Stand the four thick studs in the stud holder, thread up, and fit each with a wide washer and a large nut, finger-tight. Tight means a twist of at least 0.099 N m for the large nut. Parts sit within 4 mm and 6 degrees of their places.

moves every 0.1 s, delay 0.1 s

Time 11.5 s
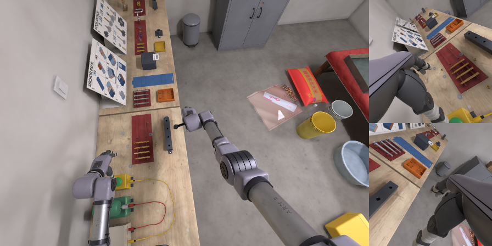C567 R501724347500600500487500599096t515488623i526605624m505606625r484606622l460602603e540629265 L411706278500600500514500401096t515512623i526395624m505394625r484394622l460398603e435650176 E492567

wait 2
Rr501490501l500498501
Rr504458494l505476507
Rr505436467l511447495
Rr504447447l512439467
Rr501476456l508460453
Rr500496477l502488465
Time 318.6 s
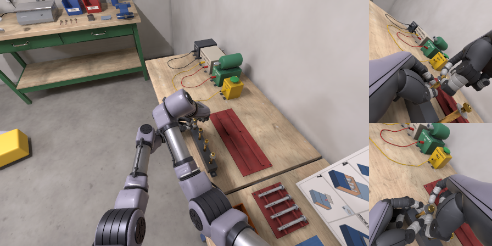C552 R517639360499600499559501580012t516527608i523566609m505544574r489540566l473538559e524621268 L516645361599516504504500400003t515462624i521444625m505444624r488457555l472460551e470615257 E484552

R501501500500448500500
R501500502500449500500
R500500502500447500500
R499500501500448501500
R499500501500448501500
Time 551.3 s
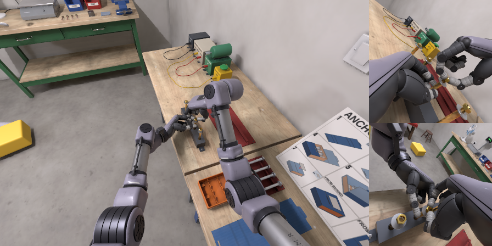C552 R512638364500600500418500557001t515534607i522556609m505543571r489540562l473538557e542623283 L510646364599516502502500400005t515463624i521444625m505444625r488457556l472459551e462614261 E484552

R502501498500552500500m500500497r500500497l500500498
R502501498500553499500m500500497r500501497l500500498
R501501497500553499500
R500501497500553498500t502507497m500500497r500501498l500501498
R500501497500553498500
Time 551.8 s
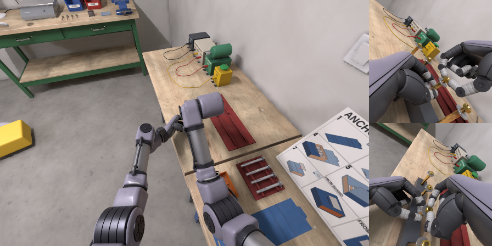C552 R513638363498600500503500600001t515534608i522556609m505544566r488541558l473538554e526629270 L510646363599516502502500400005t515463624i521444625m505444625r488457556l472459551e462614261 E484552

R500500497500553499500m500501497r500501498l500501498
R500500497500552499500
R499500498499552499500
R499500498499550499500m500501499r500501500l500501499
R499500499500549499500
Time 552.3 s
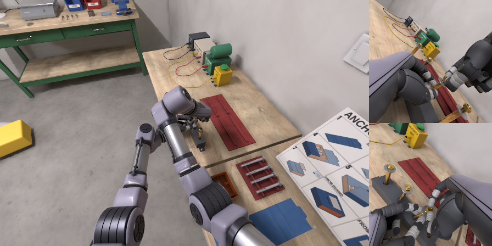C552 R513639362499600500585501552001t515534608i522556609m505545563r488542556l473539551e516617274 L510646363599516502502500400005t515464624i521444625m505444625r488457556l472459551e462614261 E484552

R500499499500534499500
R501499499500514500500
hold
hold
Rt502506498l500501500
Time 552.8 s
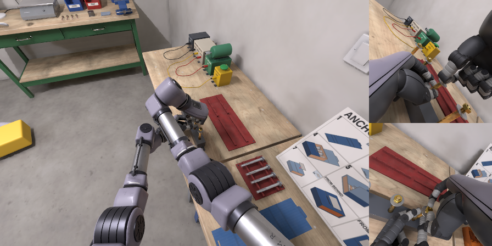C552 R513638362500600500599500515002t514534608i522556609m505545562r488543556l472540551e516602283 L510646364599516502502500400005t515464624i521444625m505444624r488457556l472459551e462614261 E484552

Rt501502499i500497498
Rt500499500i500501500l500499500
Rl500499500
Ri500501500
Rt500499500i500501500
Rt500498500i500502500
Rt501494500i501508500m500499502r500499502l500500502
Rt501492501i501508500m500498507r500499505l500499504
Rt501495500m500498507r500499505l500498506
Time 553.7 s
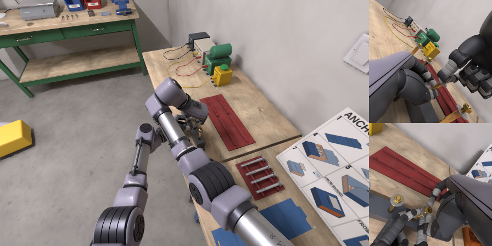C552 R513638362500600500599500515010t515529608i522562610m505545563r488543557l472539552e516603282 L510646364599516502502500400005t515464624i521444625m505444624r488457556l472459551e462614261 E484552

R499500500500499500500t500499500m500499507r500499505l500498505
R499500500500484500500t500502500m500500505r500499505l500499504
R499501500500465500500m500500504r500498504l500500503
R500502499500455500500r500499503 Lm500511495
R501501499500452500500
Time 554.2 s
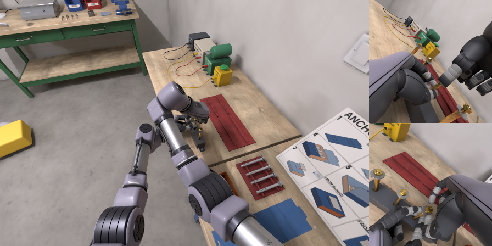C552 R512638362499600500588501547013t515527608i523566610m505543573r489540565l473537559e516611278 L510646363599516502502500400005t515464624i521444625m505444624r488457556l472459551e462614261 E484552

R502500501501451500500
R502500501501453500500m500500501
R501500501500452500500
R500500502500452500500
R500500502501452500500
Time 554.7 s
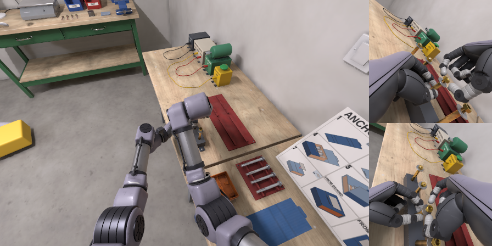C552 R513638363500600499516501599012t515527608i523566610m505543574r489540566l473538559e521627268 L510646363599516502502500400005t515464624i521444625m505444625r488457556l472459551e462614261 E484552

R500501501500452500500
R500501501499452500500
R500500502500452501500
R500500502499452501500
R500499501499453501500
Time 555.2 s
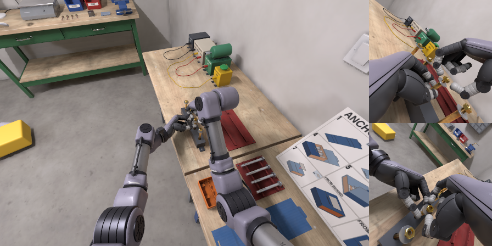C552 R513639364501600501432500574012t515527608i523566610m505543574r489540566l473538559e536628276 L510646364599516502502500400005t515464624i521444625m505444625r488457556l472459551e462614261 E484552

R499499501499452501500
R498500501499453501500
R498500500499456501500
R499499500499461500500
R499500499499467500500
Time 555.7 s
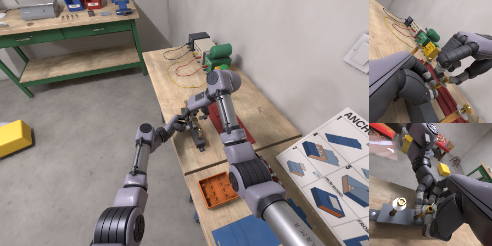C552 R512639364500600501400500496012t515527608i523566610m505543574r489540566l473538559e544612290 L510646364599516502502500400005t515464624i521444625m505444625r488457556l472459551e462614261 E484552

R499499499500481500500
R500500499500494500500
hold
hold
Rt500502500i500498500
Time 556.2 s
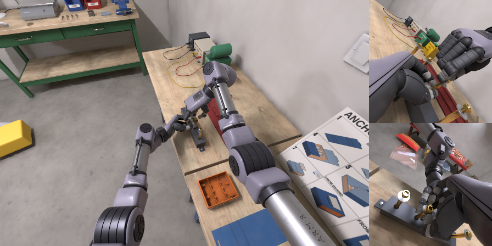C552 R511639364500600500404500472012t515527608i523566610m505543574r489540566l473538559e542599296 L510646364599516502502500400005t515464624i521444625m505444625r488457556l472459551e462614261 E484552

Rt500504500i499495500
Rt500504500
Rt500503500i499495500
Rt500502500i499495500
Rt500502500i499495500
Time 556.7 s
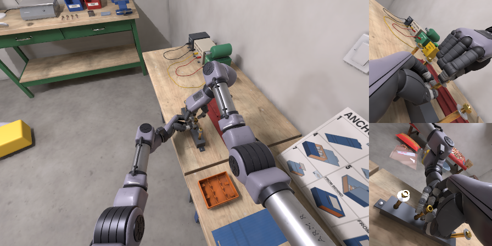C552 R511639364500600500404500472006t515531608i522560610m505543574r489540566l473538559e542599296 L510646364599516502502500400005t515464624i521444625m505444625r488457556l472459551e462614261 E484552

Rt500503500i500499500
Rt500503500
Rt500504500
Rt501500499i500497498
Rt501503498i500493497m500500498r500500498l500500499
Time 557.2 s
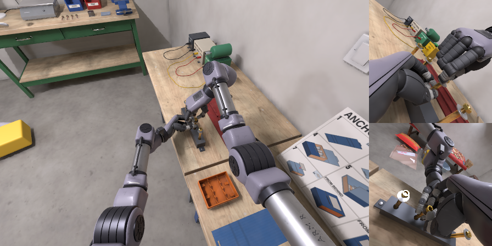C552 R511639364500600500404500473002t515534609i522559610m505543574r489540566l473538559e542599296 L510646364599516502502500400005t515464624i521444625m505444625r488457556l472459551e462614261 E484552

Rt501506496i499490495m500500497r500500497l500500497
R500500500500505500500m500500497
R501500500500520500500t501508497m500500497r500500497
R502500499500533500500m500500497r500500497l500500498
R502500498500540500500m500500497l500500498 Li499509496
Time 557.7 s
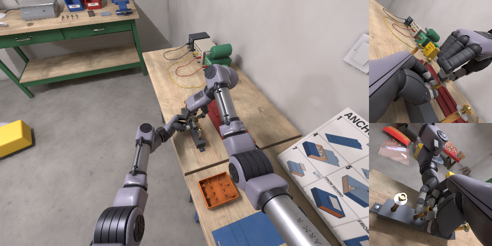C552 R512639364500600500400500492000t514534608i522556609m505543571r489540562l473538556e543605293 L510646364599516502502500400005t515463624i521444625m505444625r488457556l472459551e462614260 E484552

R501500499500547500500m500500497r500500497l500500498
R501501498500552500500m500500497l500501498
R502501497500554500500
R501501498500554500500m500500497r500501498l500501498
R501501498500554500500
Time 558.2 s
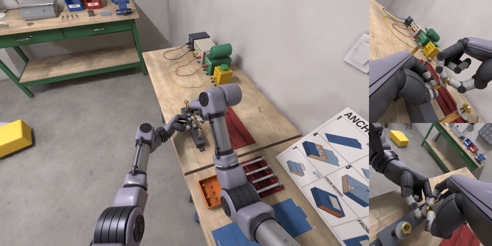C552 R512639364500600500435500576000t514535608i522557609m505543566r489540559l473538553e539627278 L510646363599516502502500400005t515464624i521444625m505444625r488457556l472459551e462614261 E484552

R501501498500554499500
R500501497500553499500t503507497m500501498r500501498l500501499
R499500497500554499500
R499501497499553498500
R499501497499553498500
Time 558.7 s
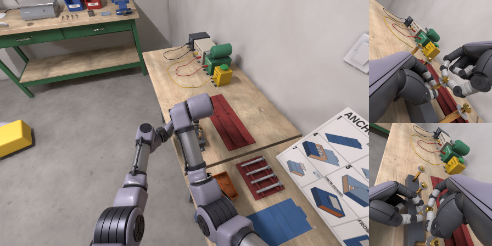C552 R513639363498600500531500595000t515535608i522557609m505544563r488542556l472539552e522627268 L510646363599516502502500400005t515464624i521444625m505444625r488457556l472459551e462614261 E484552

R498501497499554499500
R497500497500553499500
R498500498499551499500
R499500498499543499500
R500500498500524499500
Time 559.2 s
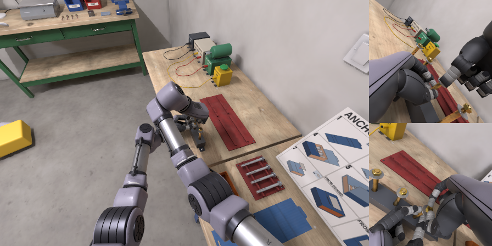C552 R512639362499600500596501528000t515535608i522557609m505544563r488542556l472540552e515610278 L510646364599516502502500400005t515464624i521445625m505444625r488457556l472459551e462614261 E484552

R500500498500507500500
hold
R500500500499500500500
hold
R500500499
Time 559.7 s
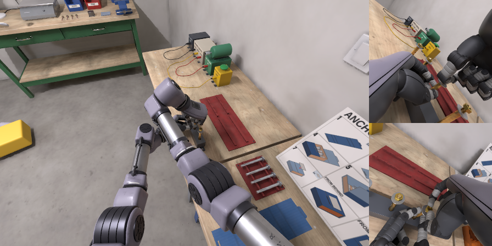C552 R512639362500600500599500514000t515535608i522557609m505544563r488542556l472540552e515602282 L510646364599516502502500400005t515464625i521445624m505444625r488457556l472459551e462614261 E484552

Rt501505498i499495498r500501500
Rt500501500i500499500r500501500
Rt500499500i500501500r500499500
Rr500499500
Rt500499499i500500499
Rt500499500i500501500
Rt500496500i500503499
Rt501493501i501508500m500499504r500499504l500499503
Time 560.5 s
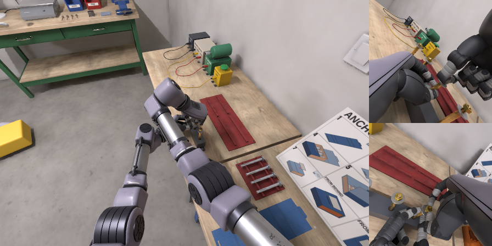C552 R512639362500600500599500515004t515533608i522559610m505544563r488542556l472540552e515602282 L510646364599516502502500400005t515464625i521445624m505444625r488457556l472459551e462614261 E484552

Ri501508499m500500506r500499505l500499504
Rt500497500i500505500m500500506r500500507l500499505
Rt500499500i500501500m500500506r500499506l500499505 Li500507497m500510495
Rm500500505r500499505
R500500500500494500500m500500504
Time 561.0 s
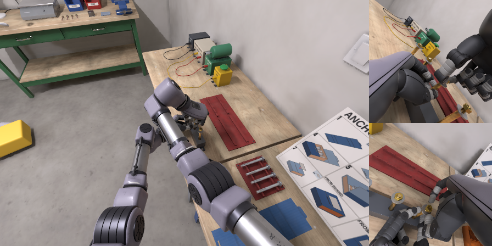C552 R512639361500600500599500515013t515527608i523567609m505544571r489540564l473538558e515602282 L510646364599516502502500400005t515464624i521444624m505444625r488457556l472459551e462614261 E484552

R501500501500475500500l500500501
R501501500500457500500r500500501
R502501499500450500500m500500501
R502500500501449500500
R502500502501448500500
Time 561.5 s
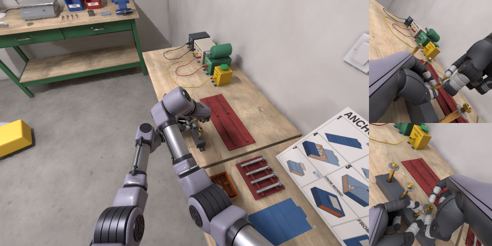C552 R512639362499600499571501571013t515527609i523566609m505544574r489540566l473538559e516618273 L510646364599516502502500400005t515464624i521444625m505444625r488457556l472459551e462614261 E484552

R501501501500447500500
R501501502500448500500
R501500502501448500500
R500500502500447500500
R499500502499448501500
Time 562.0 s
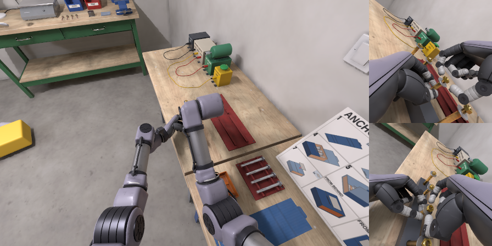C552 R512639363501600500478500598013t515527609i523566609m505544574r489540566l473538559e526629269 L510646363599516502502500400005t515464624i521444624m505444625r488457556l472459551e462614261 E484552

R499499502500448501500
R500499501500448501500
R500500501499447501500
R499500501498449501500
R499499501498449501500
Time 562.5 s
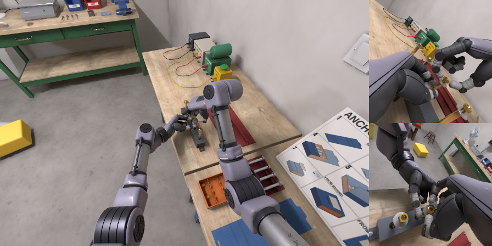C552 R512639364501600501406501535013t515527609i523566609m505544574r489540566l473538559e542623282 L510646364599516502502500400005t515464624i521444624m505444625r488457556l472459551e462614261 E484552

R499498500499454501500
R499498499499470501500
hold
hold
hold
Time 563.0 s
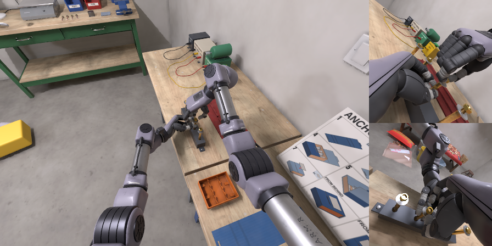C552 R511638364500600500402500481013t515527609i523566609m505544574r489540566l473538559e543604294 L510646363599516502502500400005t515464624i521444624m505444625r488457556l472459551e462614260 E484552

Rt500501500i500499500
Rt500505500i500496500
Ri500495500
Ri500495500
Rt500502500i500495500
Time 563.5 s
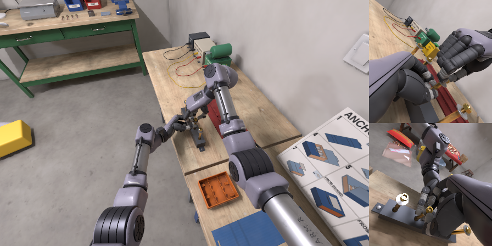C552 R511638364500600500402500481007t515531609i522562609m505544574r489540566l473538559e543604294 L510646364599516502502500400005t515464624i521444624m505444625r488457556l472459551e462614261 E484552

Ri500495500
Rt500502500i500495500
Rt500503500i500495500
R500501500500502500500t500499500i500499500
R501501500500518500500t501502498i500498498m500500499r500500499
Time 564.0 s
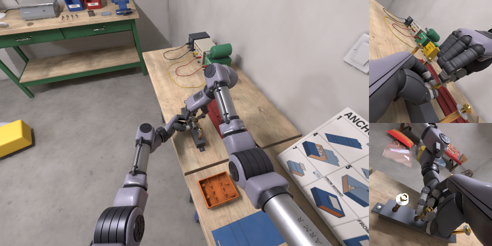C552 R511638364500600500402500482003t515532609i522557610m505544574r489540566l473538559e543604294 L510646364599516502502500400005t515464624i521444625m505444625r488457556l472459551e462614261 E484552

R502501500500537500500t501506496i500495496m500500497r500500497l500500497
R502502498500547500500t501508496i499493496
R501502498500551500500m500500497r500500497
R501502498500551500500t501508497i499492496m500500497r500500497l500500498
R502502498500554500500m500500497l500500498
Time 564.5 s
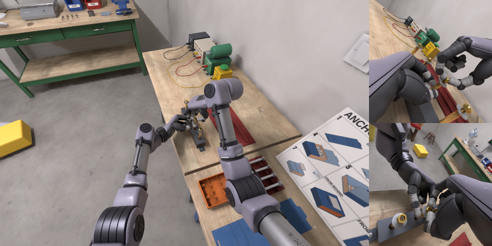C552 R512638364500600500416500554002t515533608i522557609m505544571r489540563l473538556e542622283 L510646364599516502502500400005t515464624i521444624m505444625r488457556l472459551e462614261 E484552

R502501498500552499500m500500497r500500497l500500498
R502501498500553499500m500500497r500501497l500501498
R501501497500554499500
R500502496500553499500i499491495m500500497r500501497l500501498
R500502497500552499500
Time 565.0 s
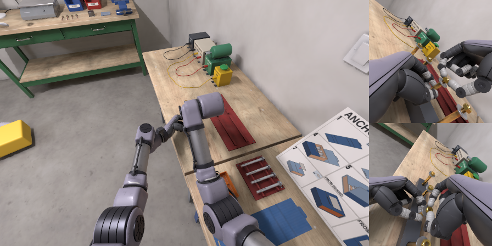C552 R512638363499600500500500600002t515534608i522557610m505544566r488541558l473539553e526629270 L510646363599516502502500400005t515464624i521444624m505444625r488457556l472459551e462614261 E484552

R499502497499552499500m500500497r500501498l500501498
R498501497499552498500
R498501498499553498500
R498501498500551499500t502507498m500501499r500501500l500501499
R498501499500550500500
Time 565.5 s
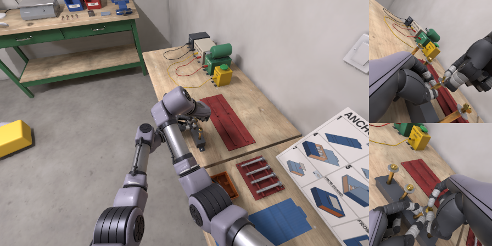C552 R512638363499600500584501555002t515534608i522557610m505544563r488542556l472540551e516618273 L510646364599516502502500400005t515464624i521444624m505444625r488457556l472459551e462614261 E484552

R500501499499537499500
R501501498499517499500
hold
hold
hold
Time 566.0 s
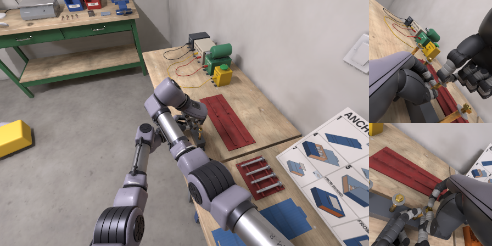C552 R512638362500600501599500515002t516534608i522557610m505545563r488543556l472541551e515602283 L510646363599516502502500400005t515464624i521444624m505444625r488457556l472459551e462614261 E484552

Rt501503499i500495498
Rt499500500i500499500
Rt500499500i500501500
Rt500499500
Rt500499500i500501500
Rt500498500i500501500
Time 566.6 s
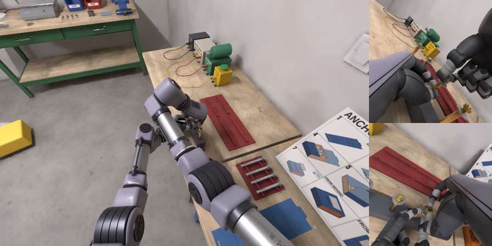C552 R512639362500600500599500515004t515533608i522558610m505545563r488543556l472541551e515602283 L510646364599516502502500400005t515464624i521444624m505444625r488457556l472459551e462614261 E484552

R500500500t500495500i500506500m500500501
Rt500494500i501509499m500499505r500498504l500499504
Rt500497500m500498507r500499505
Ri500502500m500498508r500499505l500499504
R500500500500490500500m500500506r500499506l500499504
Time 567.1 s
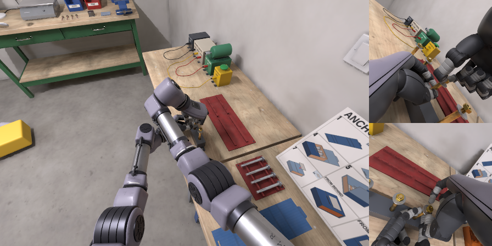C552 R512639362500600500599500515012t515527608i523567609m505543568r488541560l472540554e515602283 L510646364599516502502500400005t515464624i521444624m505444625r488457556l472459551e462614261 E484552

R500501500500471500500m500501504l500499504
R501502499500456500500m500501503r500499504l500499504
R502501499500450500500l500499502
R503500500500449500500l500499501
R502500501500449500500
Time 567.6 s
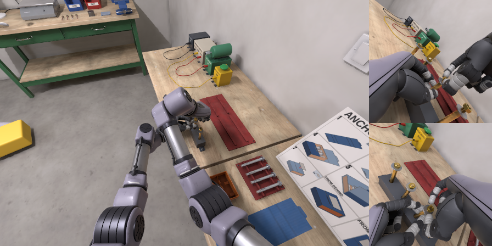C552 R512639362499600499568501573012t515528608i523565610m505544574r489540566l473538559e516618273 L510646364599516502502500400005t515464624i521444624m505444625r488457556l472459551e462614261 E484552

R502500501501447500500
R501500501501449500500
R501500502500448500500
R500500502500449500500
R500500502500448501500
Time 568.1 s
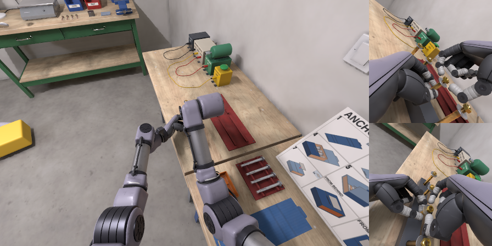C552 R512639363501600500476500597011t515528608i523565610m505544574r489540566l473538559e526629270 L510646364599516502502500400005t515464624i521444624m505444625r488457556l472459551e462614261 E484552

R499500501499449501500
R499500501499448500500
R499500501499448501500
R499500501499449501500
R499499501499449501500
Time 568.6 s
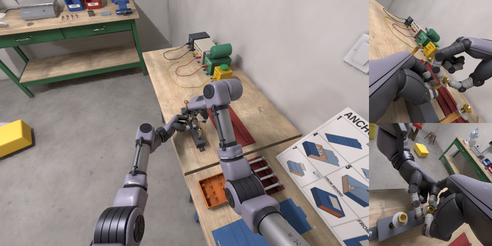C552 R512639364501600501406501534011t515528608i523565610m505544574r489540566l473538559e542623283 L510646363599516502502500400005t515464624i521444624m505444625r488457556l472459551e462614261 E484552

R499499500499456501500
R500499499499475501500
hold
hold
Lt503482494i500506498
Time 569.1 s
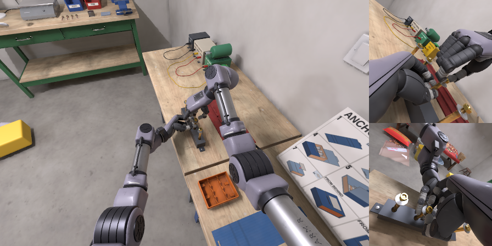C552 R511639364500600500401500484011t515528608i523565610m505544574r489540566l473538559e543605293 L510646363599516502502500400005t515464624i521444624m505444625r488457556l472459551e462614261 E484552

Rt500502500i500498500
Rt500504500i500495500
Rt500504500
Rt500503500i500495500
Rt500502500i500495500
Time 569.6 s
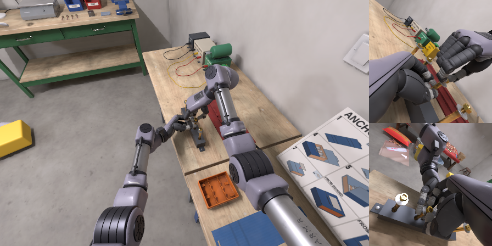C552 R511639364500600500401500485006t515531608i522561610m505544574r489540566l473538559e543606293 L510646364599516502502500400005t515463625i521443625m505444625r488457556l472459551e462614261 E484552

Rt500502500i500495500
Rt500503500i500495500
Rt500500499i500498499
Rt501503498i500496497m500500498r500500498l500500499
Rt501507496i499493495m500500497r500500497l500500497
R500500500500506500500m500500497
